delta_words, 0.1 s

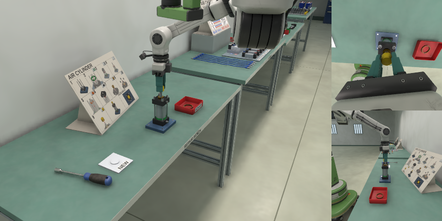R -20 490 1197, 0 100 0, 27 0 96, 29. Base. Camera 684, 0 45 89, 100 -1 0

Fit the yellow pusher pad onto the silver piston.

R down 3 close 28 B500500500
